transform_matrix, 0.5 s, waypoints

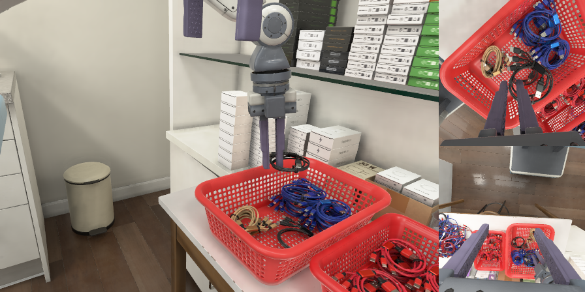R 564 -230 402, 0 0 -100, 0 100 0, 80. L 789 -96 172, 12 -8 -99, 85 -52 14, 14. Camera 419 -463 392, 52 78 -36, 84 -54 5
right matrix: -1.000 0.000 0.000 0.564 0.000 1.000 0.000 -0.230 0.000 0.000 -1.000 0.402; gripper: 0.080
left matrix: 0.522 0.845 0.117 0.789 0.853 -0.516 -0.079 -0.096 -0.006 0.141 -0.990 0.172; gripper: 0.014

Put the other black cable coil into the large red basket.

left matrix: 0.615 0.777 0.135 0.779 0.788 -0.606 -0.106 -0.137 -0.001 0.172 -0.985 0.102; gripper: 0.011
